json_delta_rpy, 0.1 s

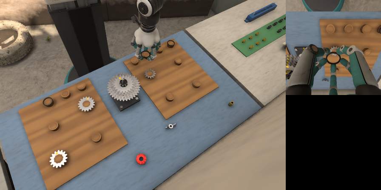R 432 248 136, 0 1 -100, 65 76 0, 41, tips 0 -28 146, 26 -9 146, 16 23 146, -17 23 146, -27 -8 146. Base. Camera 942 21 770, -43 20 -88, 33 94 5

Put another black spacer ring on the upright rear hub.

{"arm": {"position": {"x": 12.8, "y": -16.2, "z": 10.2}, "grip": 0.24}}
